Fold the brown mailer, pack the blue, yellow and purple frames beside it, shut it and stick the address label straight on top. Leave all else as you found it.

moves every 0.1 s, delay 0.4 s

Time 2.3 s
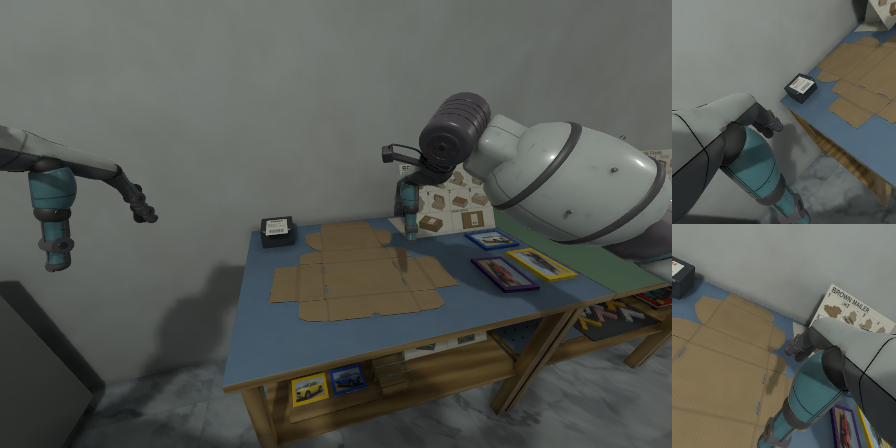C528 R544564373499600501508500600119t521486652i530630654m506630655e633554291 L408546330500600500492500400119t521514652i530370654m506370654e330551240 E505527

hold
R500498500 L500498500
R500493500e495505502 L500494500e500496500
R500487500e492506503 L500488499e500490500
R499481499e490502503 L500481499e501486502
R500477499e490496502 L500476499e503487507
R499471500501500500500e489490503 L500471500501500500500e504486509
R500473500e491488502 L500473500e503485508
R500477500e493488501 L500478500e502484505
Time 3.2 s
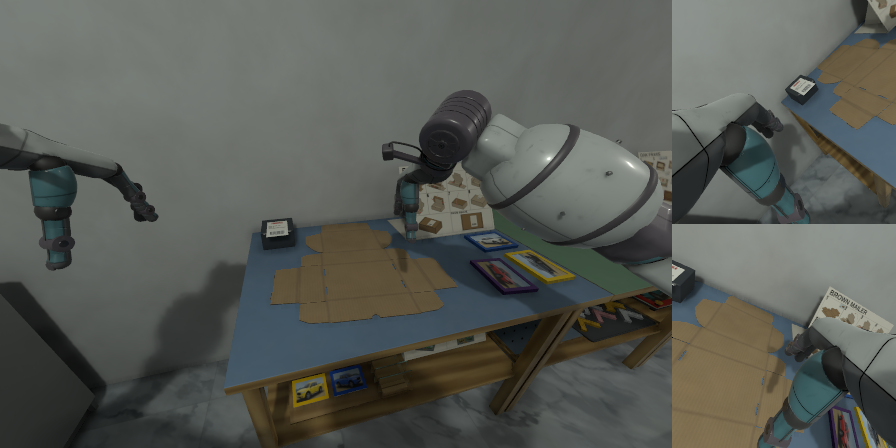C528 R544563374499600500508500600119t521486652i530630654m506630655e630559292 L408545330500600500492500400119t521514652i530370654m506370654e330552242 E505527

R500479500e493487501 L500479500e502485505
R499481500e494486500 L500480500e502484503
R500478500e494484500 L500479500e502481502
R500478500e494485500 L500478500e502481502
R500476500e494484500 L500476500e502481503
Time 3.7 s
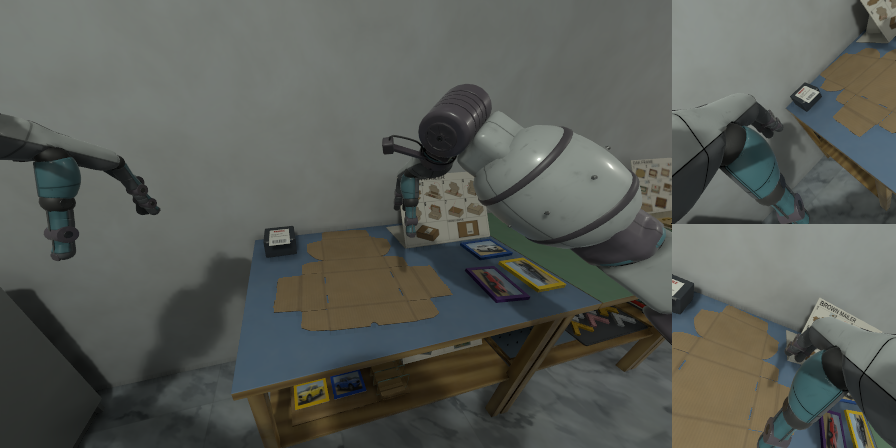C528 R544561377499600501508499600119t521486652i530630654m506630655e626565296 L408544333500600501492501400119t521514652i530370654m506370654e332555248 E505527

R500478500e495483499 L500477500e501480501
R500478500e495483499 L500478500e501480500
R500478500e495483499 L500478500e501480501
R500477500e494484499 L500478500e502481501
R500477500e494483498 L500477500e501480500
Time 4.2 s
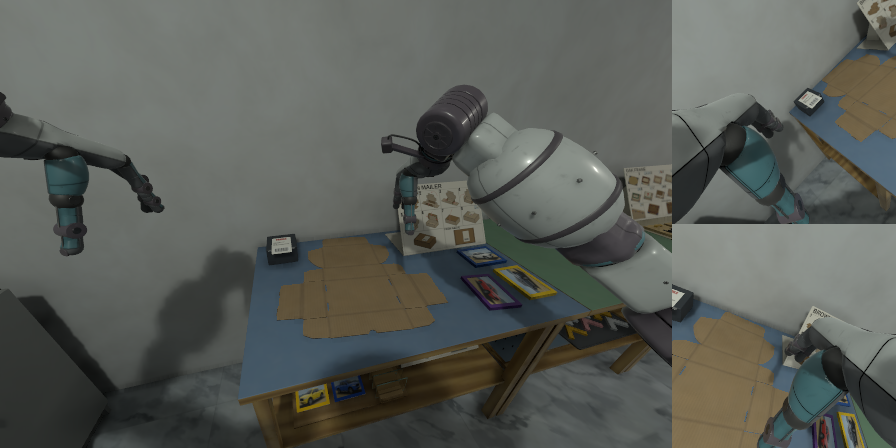C528 R544561379499600501508499600119t521486652i530630654m506630655e624568298 L408543336500600501492501400119t521514652i530370654m506370654e333557252 E505527

R499478500e494482497 L501478500e501478498
R499477500e493482497 L501476500e501477499
R500477500e492484497 L500477500e501478499
R500482500e492487496 L500481501e501479497
R500490500e493490493 L500488501e499479492
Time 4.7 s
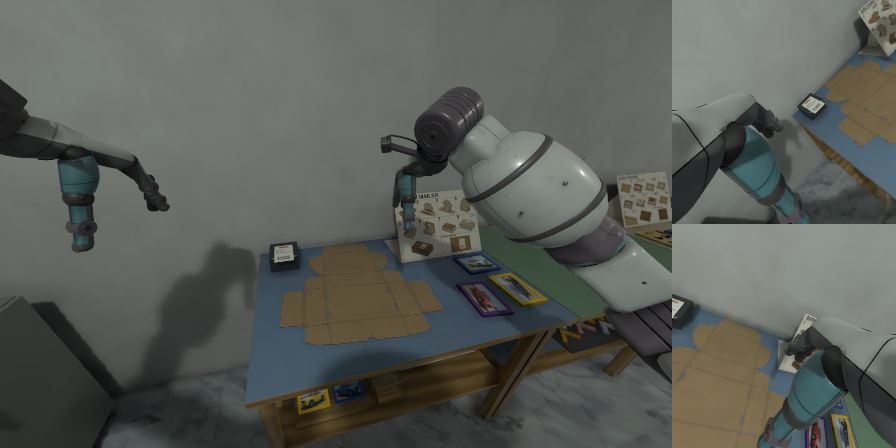C528 R544562384499600501508499600119t521486652i530630654m506630655e621573302 L409545340500600501492501400119t521514652i530370654m506370654e334561257 E505527

R500497501e493498495 L500495501e499487494
R500502500499500500500e494504499 L500500501499500500500e500496497
Re496506501 Le501502501
hold
hold
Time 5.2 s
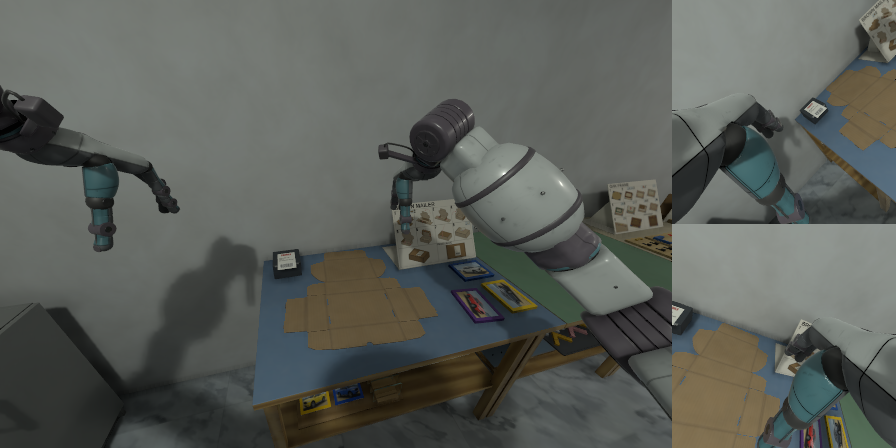C528 R545567389499600501508499600119t521486652i530630654m506630655e618578304 L409549345500600501492501400119t521514652i530370654m506370654e335562259 E505527

hold
hold
B503497503
L500500500 B508490510
B514483518
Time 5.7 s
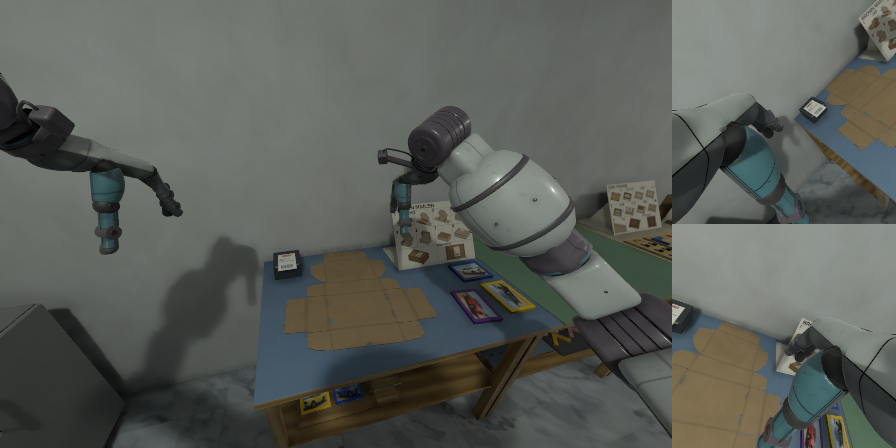C528 R545568388499600500508500600119t521486652i530630654m506630655e617580304 L409550345500600500492500400119t521514652i530370654m506370654e335563260 E505527

B519476525
R504501502500500500500 B524471530
R502500502 B527467534
B529466536
B529466535
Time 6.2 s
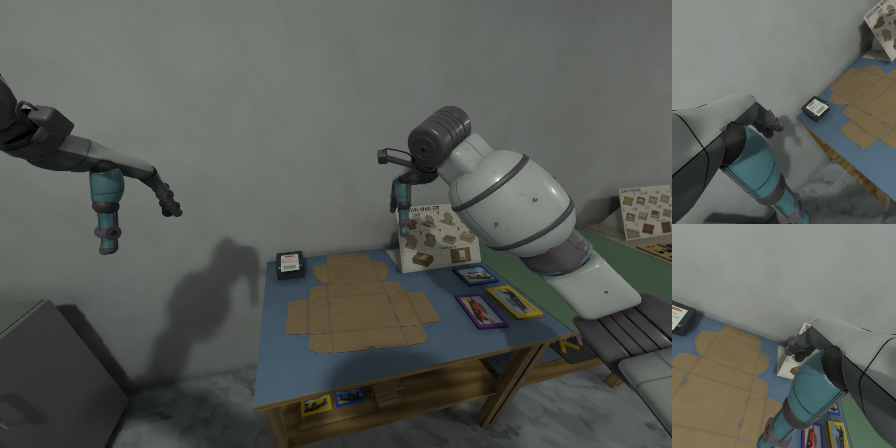C528 R545568389499600500508500600119t521486652i530630654m506630655e618580305 L409550345500600500492500400119t521514652i530370654m506370654e335562260 E505527

R499500500 B527468533
B523472529
B518478524
B512485516
B506492508
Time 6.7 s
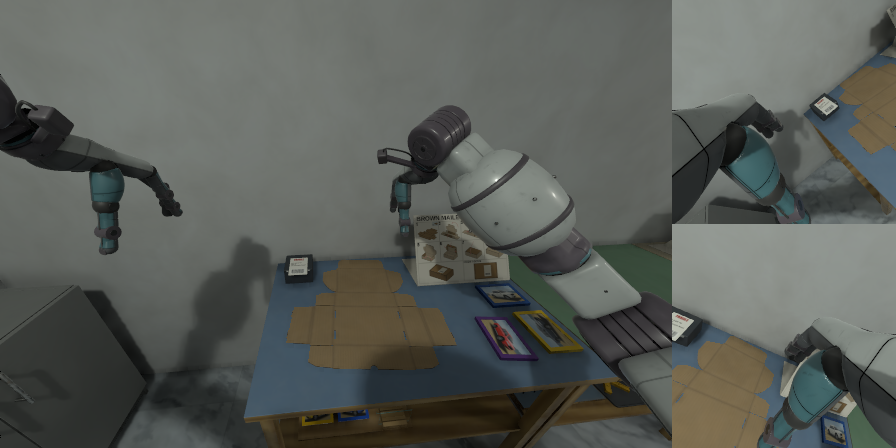C528 R545568389499600500508500600119t521486652i530630654m506630655e617580304 L409550345500600500492500400119t521514652i530370654m506370654e335562259 E505527

hold
hold
hold
hold
hold
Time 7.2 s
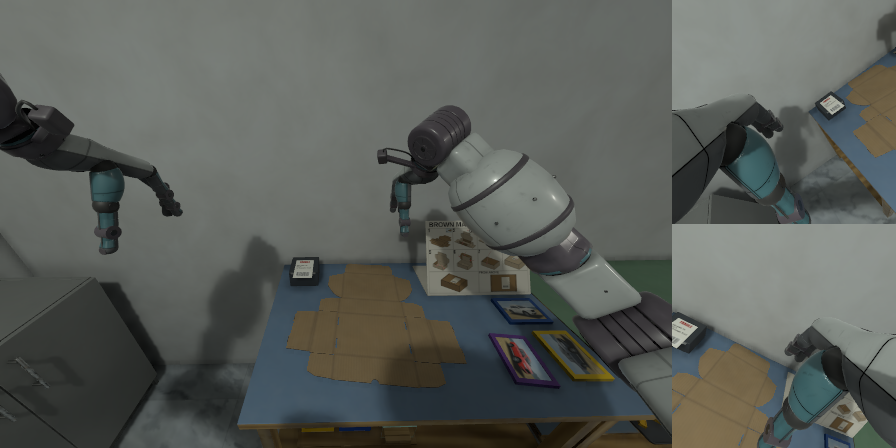C528 R545568389499600500508500600119t521486652i530630654m506630655e617580304 L409550345500600500492500400119t521514652i530370654m506370654e335562259 E505527

hold
E490512
E469537
E445565
E431581
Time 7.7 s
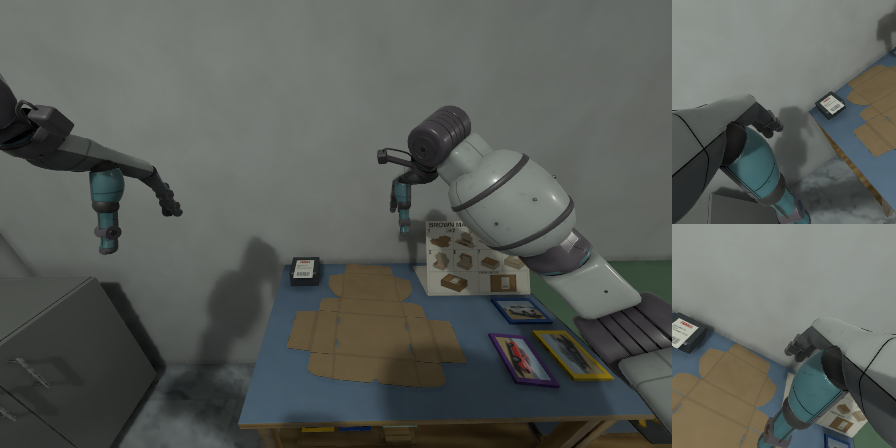C528 R545568389499600500508500600119t521486652i530630654m506630655e617580304 L409550345500600500492500400119t521514652i530370654m506370654e335562259 E505527

E436574
hold
hold
hold
hold
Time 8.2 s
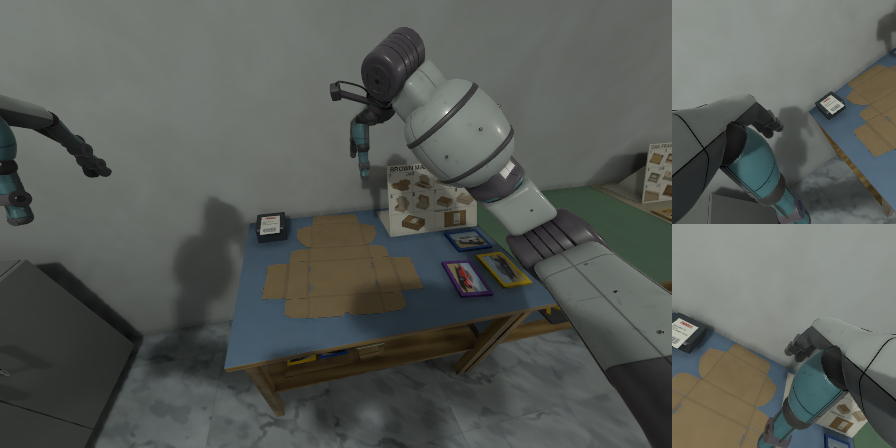C546 R501561397499600500482500598119t521486652i530630654m506630655e592573334 L381543319500600500518500402119t521514652i530370654m506370654e332555217 E490545

hold
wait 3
Li498500500m500512500
Li495500500m500542491
Li493500499m501567464
Li494500499m503559446
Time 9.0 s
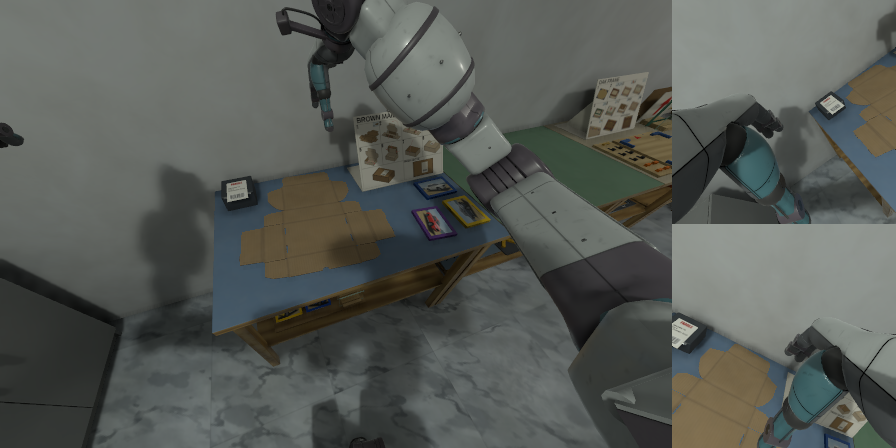C549 R493560397499600500477500597119t521486652i530630654m506630655e587572339 L377542314500600500523500403119t521514652i530370654m506370654e333554210 E487548

Lm501531455
Lm500507476
Lm501502489
hold
hold
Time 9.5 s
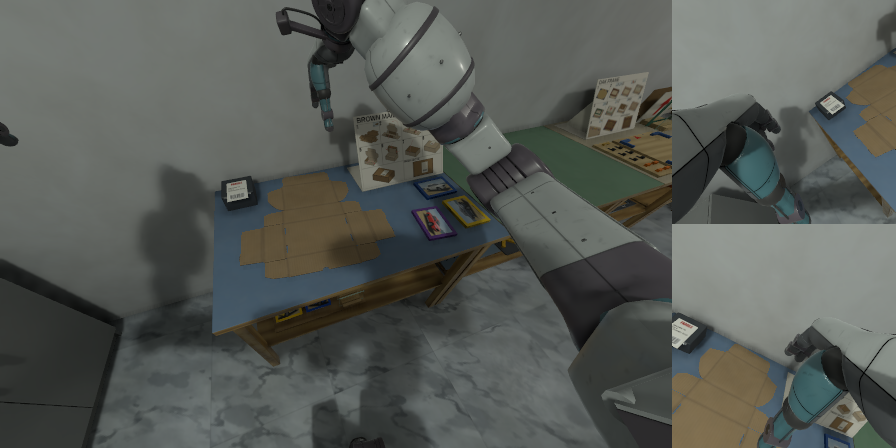C549 R493560397499600500477500597119t521486652i530630654m506630655e587572339 L377542314500600500523500403086t521514652i522371653m508444604e333554210 E487548

Ri498500500m500490500 Lm500500499
Ri496500500m500463493
Ri493500499m501436468
Ri494500499m502439450
Rm503464449
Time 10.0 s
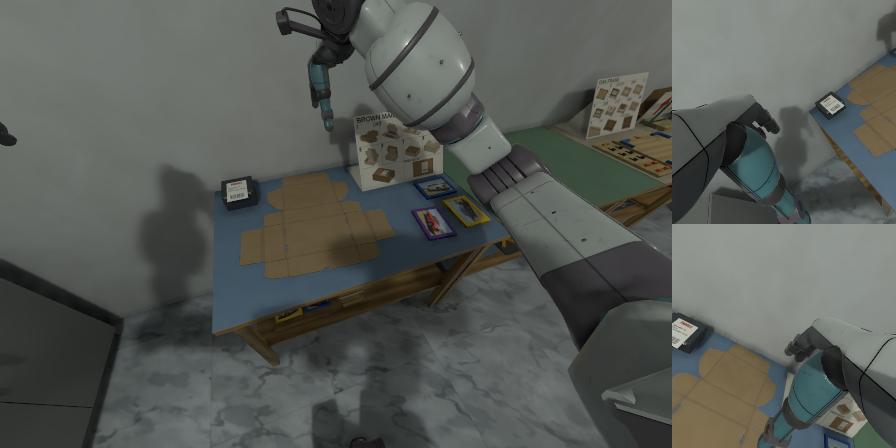C549 R493560397499600500477500597119t521486652i530630654m506628655e587572339 L377542314500600500523500403085t521514652i522371653m509446593e333554210 E487548

hold
Rm501498488
Rm500500496
hold
R501502500500499500500t500503501i499490502 L501502502500501500500t500497501i500510502
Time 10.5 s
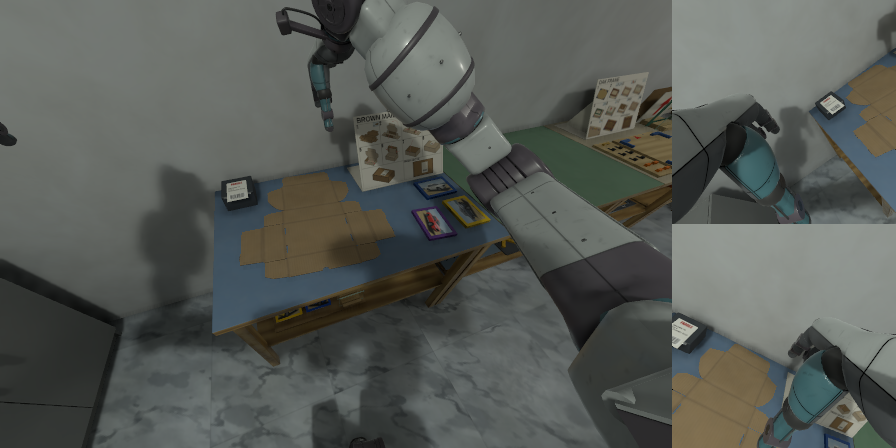C549 R493560397499600500477500597085t521486652i522629653m508555597e587572339 L377542314500600500523500403085t521514652i522371653m508446593e333554210 E487548

R502506501500497500500t500506501i499486502 L504507505500503500500t500494501i500514502
R504512503500494501500t500509501i500485501 L508515512500507500500t500491501i500515501
R508520506500489501500t500510500i500488500 L514525521501511499500t500490500i500512500
R511528508501485501500t500510500i500490500 L519533528501514499500t500490500i500510500
R512533509501483501500t500511500i500490496 L522538532501517499500t500489500i500510496
R512534509501483502500t500511500i501489490 L522539533502518499500t500489500i501511490
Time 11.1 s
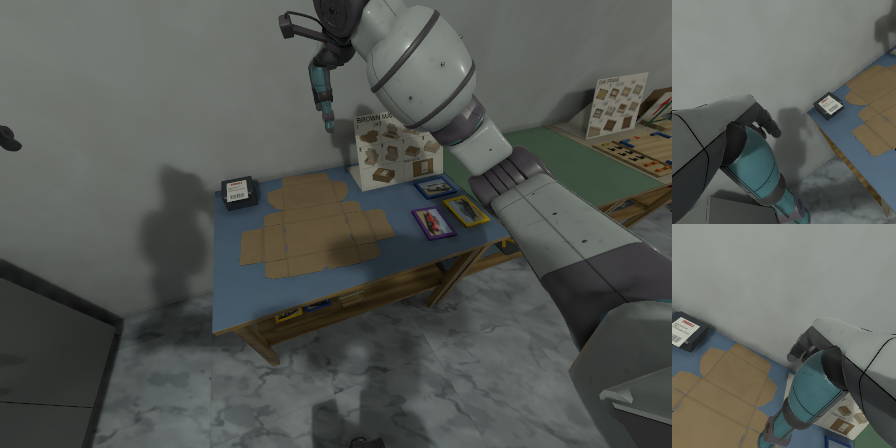C549 R494562398499600500473499596072t522492653i521616655m508555593e589574338 L379545316500600500518500402072t522508653i522384655m508446593e333556211 E487548

R512534508500482502500t500510499i502490485 L522540533502518499500t500490499i502510485
R512533507500482502500t500510494i502491485 L522540533502518499500t500490494i502509485
R513533508500482502500t501511487i501496492 L522540533502518499500t501489487i501504492
R513534509501482502500t502511482i501496496 L522540533502518499500t502489482i501504496
R513535509501482502500t502509486i501496499 L522540533502518499500t502491486i501503499
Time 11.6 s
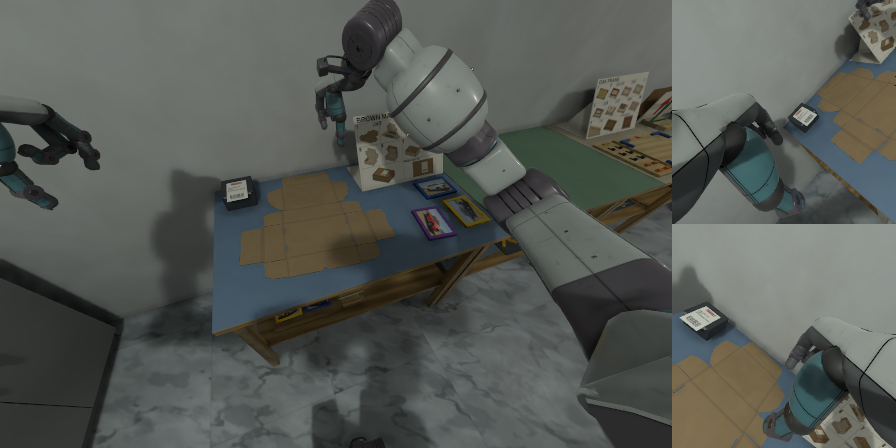C549 R500579402497600501444497583044t522511653i523595642m508555593e600583331 L390565333502600501487502401044t522489653i524405642m508446593e337569221 E487548

R512534508501483502500t501504492 L522540533502518499500t501496492
R512534508500483502500t500503498 L522540533502518499500t500497498i500502500
R512533508500482502500 L522540533502518499500
R512533509500482502500t500502500 L522540534502517499500t500497500
R512534508500482502500t500500501i500498499 L522539534502517499500t500500501i500503499m500500499
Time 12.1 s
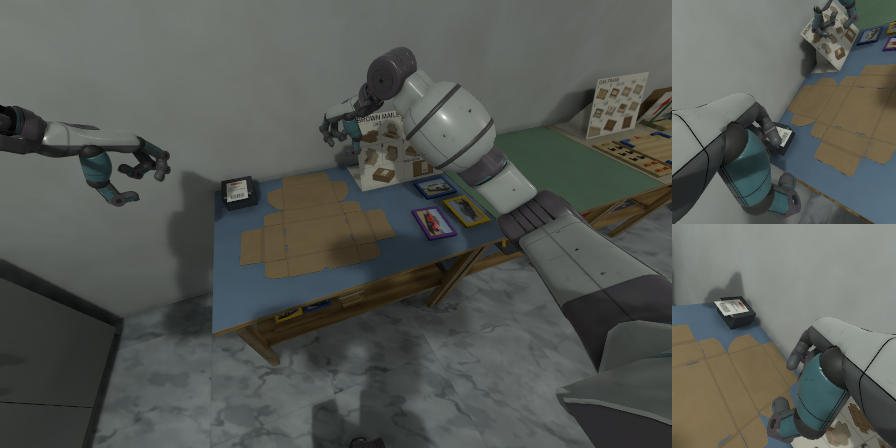C549 R505594406495600502423495564027t524525634i525589635m508555593e607590324 L400584348504600503459504409027t524475634i525410635m508446593e344584234 E487548

R512533508501482502500t500502500i499500500 L522539533502518499500t500499500i500500499m501500500
R513533508501482501500i500501500 L522540533502518499500i500499500m500500501
R512533508501483501500t500501499 L522540533502518499500t500499499m500500501
R512533508500483501500 L522540534502517499500
R512533509500482501500 L522540534502517499500
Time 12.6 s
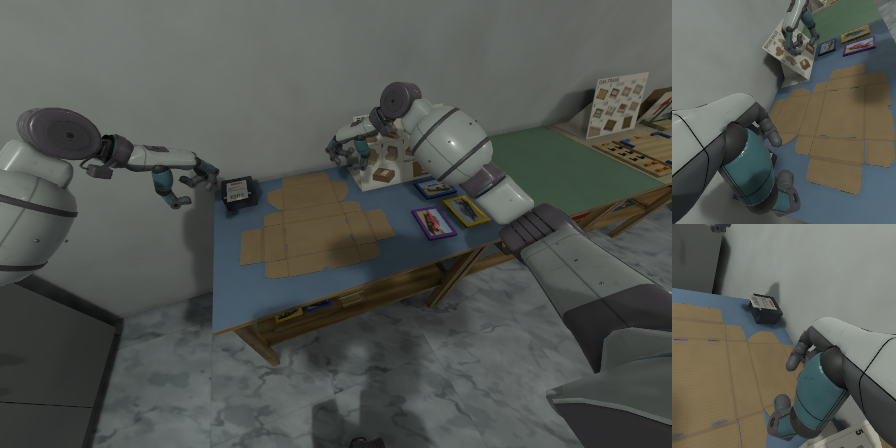C549 R511611410491600501407492536024t524527634i525587635m508555593e608595321 L412604365507600503432507427024t524473634i525413635m509446593e355596249 E487548

R512533509501482501500 L522539534502518500500
R511533509501482501500 L523539533502518500500
R512532508501483501500 L522538533502517500500
R511529508500484501500 L521537531502516499500
R510525506500486500500e484494510 L517531526502514500500
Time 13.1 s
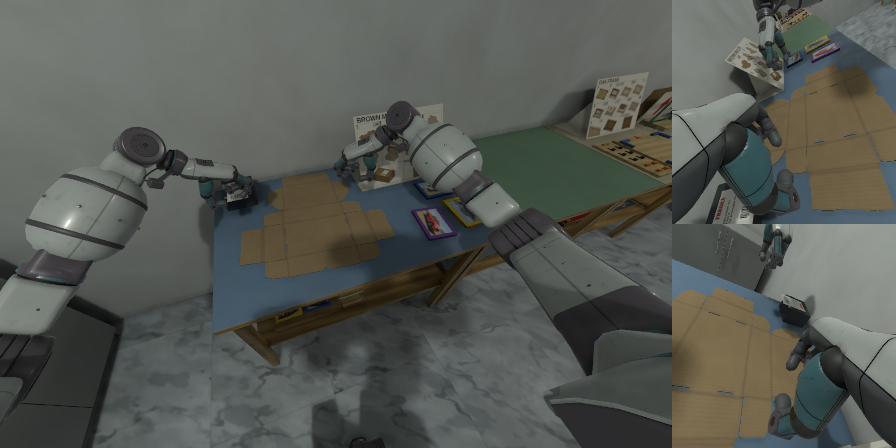C549 R517628414489599499401489506024t524528633i525589635m508555593e602598322 L423625383510599503413510452024t524472633i525411635m509446593e371603267 E487548

R506518504500490500500 L512522519501510500500
R504510502501494499500 L506511511501505501500
L503504503
hold
hold
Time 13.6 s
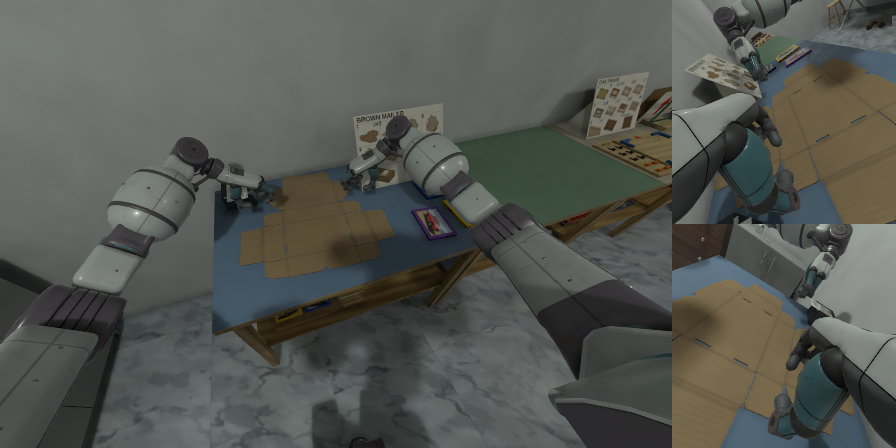C549 R522642417487599497403487480024t524528633i525589635m508555593e594597326 L433642396512599502404512477024t524472633i525411635m509446593e388603284 E487548

L500501500500500500500
L500501501
hold
hold
hold
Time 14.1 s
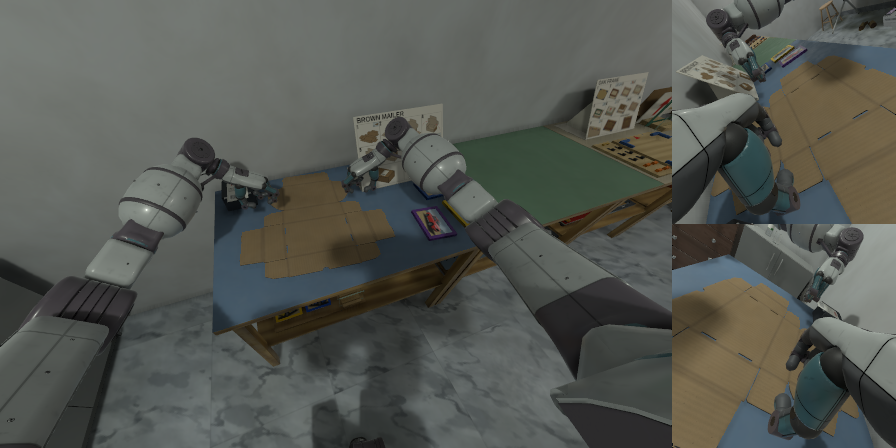C549 R522643418488599498403488478024t524528633i525589635m508555593e593597327 L433643398512599503403512478024t524472633i525411635m509446593e389603285 E487548

R500500500
hold
R500502500 L500502500
R500506500 L500506500
R500513500 L500514500
R500522500 L500524500
R500527500 L500531500
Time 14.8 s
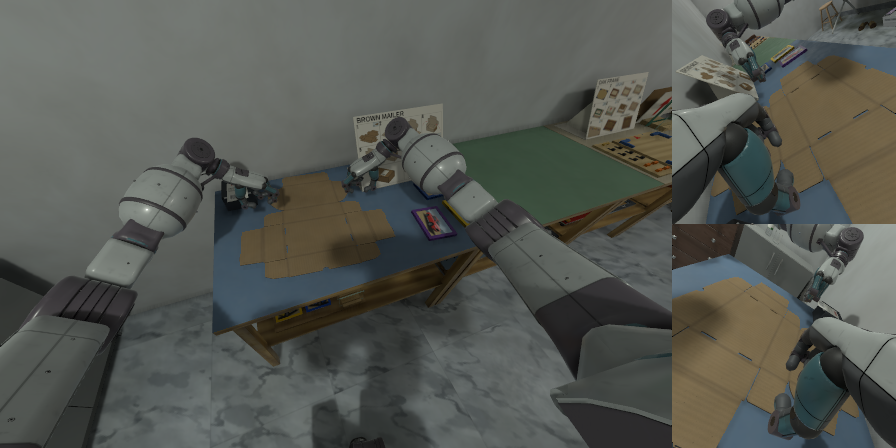C549 R523643418488599497403488478024t524528633i525589635m508555593e593597327 L433643398512599503403512478024t524472633i525411635m509446593e389603285 E487548

R500529501 L499533500
R500525501 L499528500
R500520500 L499521500
R500515499 L501516500
R500512499500500500500 L501512500
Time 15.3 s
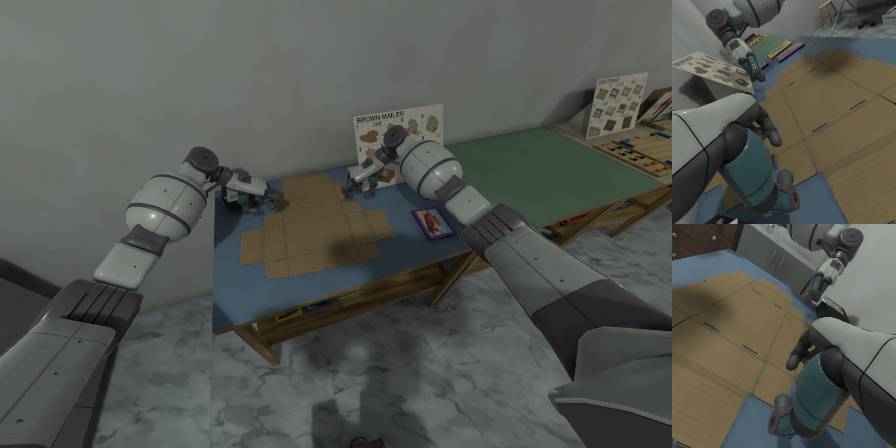C549 R523653418488599497403488478024t524528633i525589635m508555593e591600326 L433654397512599502403512478024t524472633i525411635m509446593e392606285 E487548

R500510500 L501510500
R500506500 L500506500
R500505500 L500506500
hold
hold
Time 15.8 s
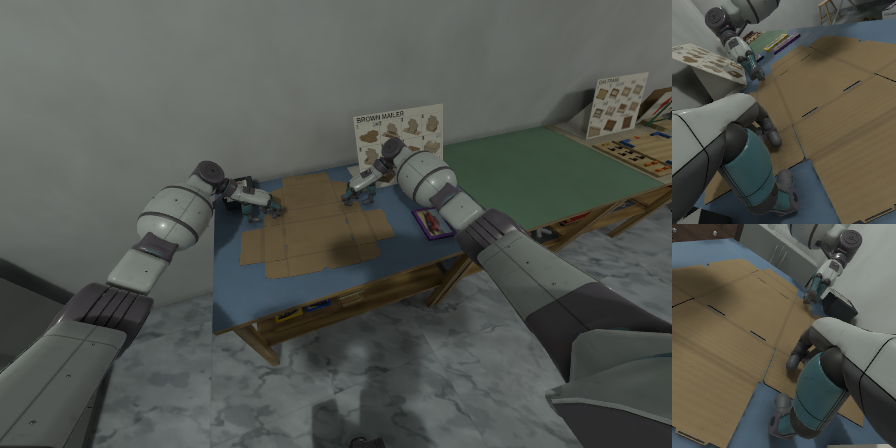C549 R522662418488599497403488478024t524528633i525589635m508555593e588602326 L433663398512599502403512478024t524472633i525411635m509446593e394608285 E487548

R498504500t501499502 L502505501t501501502e498500499
R496504500 L504504501
R493504499 L507504502
R490504498 L509504502t500501502
R490501498 L510501503t500501502
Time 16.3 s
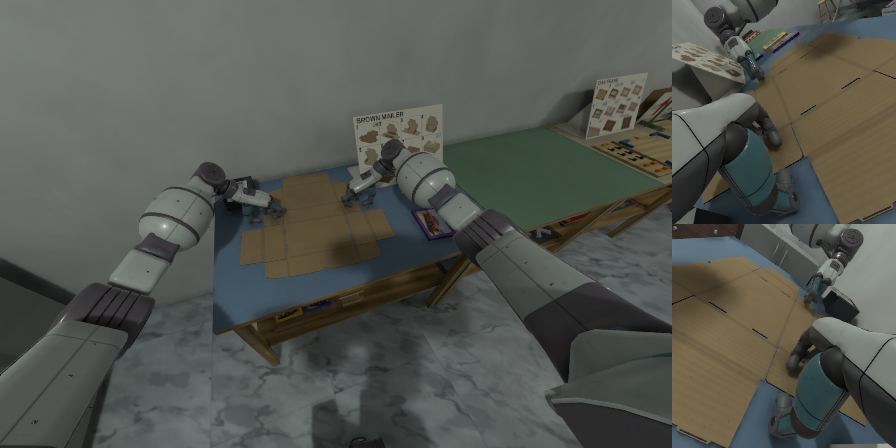C549 R522662418489599498403488478023t524528632i525589635m508555593e588603326 L433663398511599503403511478023t524472632i525411635m509446593e394608285 E487548

R490497498 L509496502
R491488499 L509488502
R490480498e504494502 L510480502
R487473497t500504498 L513473503t500496498
R483474495t499506497 L518473503t499494497
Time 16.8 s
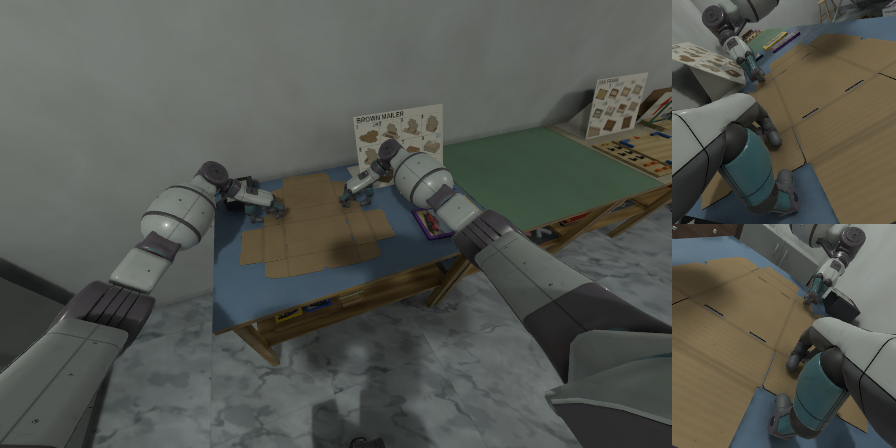C549 R520661417489599498403489478025t524526634i525589635m508555593e587603326 L436662399511599502403511478025t525474634i525411635m509446593e395608286 E487548

R478479494 L523478504t499492496
R474484494t499508496 L526483506t499491496
R470490494499499503500t500508497 L529490507500500497500t500491496
R470496494498499505500t500507498 L529496507500500495500t501493498
R472502495497500508500t501505499 L527502507501500491500t501495500
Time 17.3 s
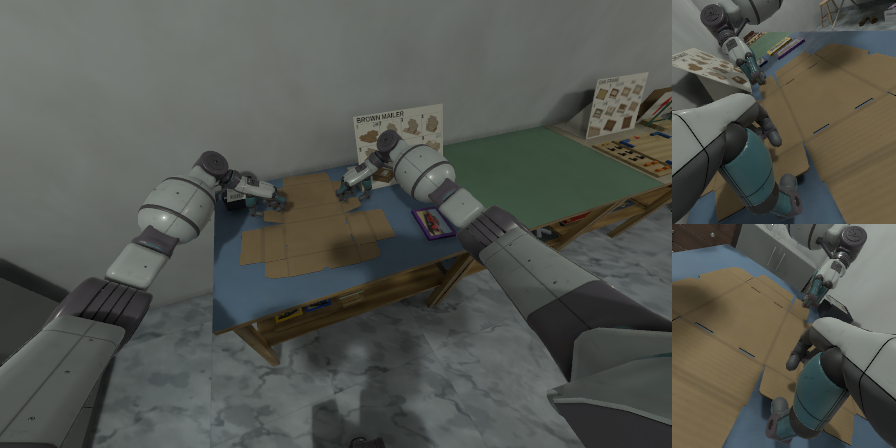C549 R516650417489599498403489478028t524523635i525589635m508555593e589600327 L440651400511599503403511478029t524478636i525411635m509446593e394605288 E487548

R474507495496500512500t501502501 L524506507503500488500
R479512496496500517500t501499503 L520511505504500484500t501502503
R483515497495500519500t500495505 L516514504504500481500t501505504
R485514497495500520500t500496504 L514514504505500480500t501504503
R487516496496500518500t500496503 L512516503504500481500t501504502
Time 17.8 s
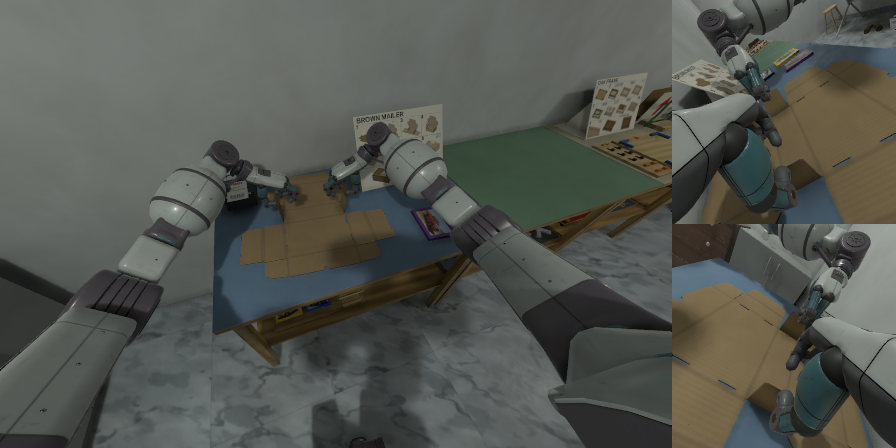C549 R502644414482598496404482478017t524534628i525589635m508555593e584603327 L453645403519598504404519478017t524466629i525411635m509446593e400607290 E487548

R489520496497500514500t500496502 L511520502503500485500t500503502
R491520498498500510500 L509519502502500490500t500503501
R495517499 L505517501
R498513499499500502500t500498500e496500500 L502514500501500498500t499502500e503501500
R499512499 L501511500
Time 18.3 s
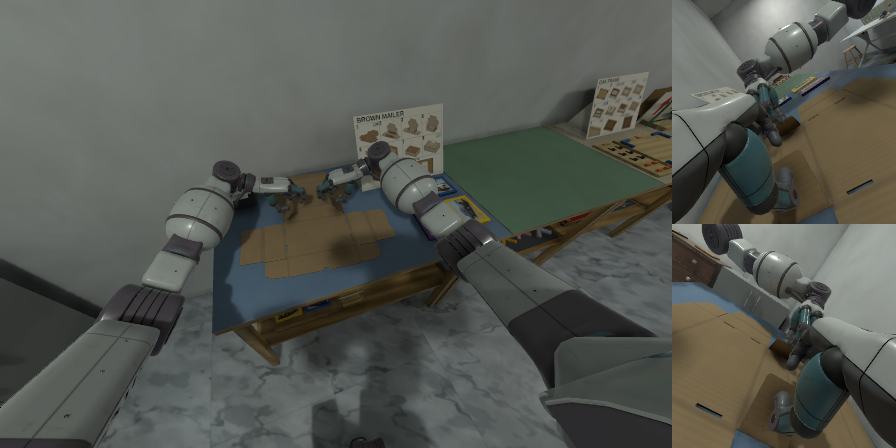C549 R493651411453588489415452480022t524529634i525589635m508555593e576611323 L462652404548587511415549480022t525471633i525411635m509446593e409616288 E487548

R499513500 L501512501
Rt501498500 L501512502
R498513501
Rt501497500
R498511500 L501510502t500504501
